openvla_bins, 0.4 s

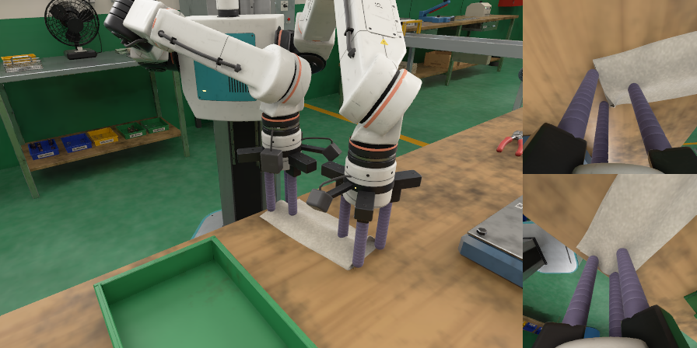R 44 60 666, 7 87 48, 57 36 -74, 34. L 159 116 555, 4 88 47, -66 -33 68, 52. Camera 1198, -3 -89 -46

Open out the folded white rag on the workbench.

128 128 128 128 128 128 75 124 128 127 129 128 127 101
